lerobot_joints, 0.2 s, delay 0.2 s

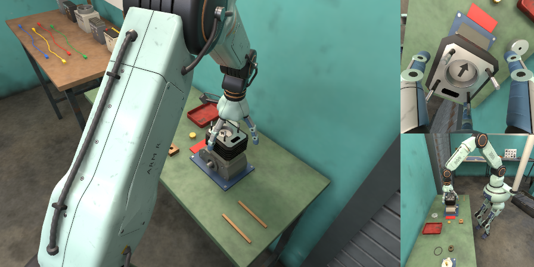R joints 2 33 92 0 47 24, 528 -22 143, 0 0 -100, 90 -44 0, 142, tips 0 -82 147, 71 41 147, -71 41 147. Torso joints 280. Base. Camera -47 -167 712, 66 28 -70, 40 -92 0
{"j1.pos": 2.3, "j2.pos": 33.4, "j3.pos": 92.3, "j4.pos": 0.4, "j5.pos": 46.5, "j6.pos": 23.8, "grip.pos": 100, "thumb_x.pos": 0.0, "thumb_y.pos": -81.9, "thumb_z.pos": 146.6, "index_x.pos": 70.8, "index_y.pos": 40.7, "index_z.pos": 146.9, "middle_x.pos": -71.0, "middle_y.pos": 40.7, "middle_z.pos": 147.0, "t1.pos": 280.0, "forward.pos": 0.0, "left.pos": 0.0, "turn_left.pos": 0.0}

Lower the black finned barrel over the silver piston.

{"j1.pos": 2.4, "j2.pos": 32.4, "j3.pos": 91.9, "j4.pos": 0.4, "j5.pos": 47.8, "j6.pos": 23.7, "grip.pos": 100, "thumb_x.pos": 0.0, "thumb_y.pos": -82.4, "thumb_z.pos": 146.6, "index_x.pos": 71.5, "index_y.pos": 40.9, "index_z.pos": 146.9, "middle_x.pos": -71.3, "middle_y.pos": 40.3, "middle_z.pos": 147.0, "t1.pos": 280.0, "forward.pos": -0.2, "left.pos": 0.2, "turn_left.pos": 0.0}
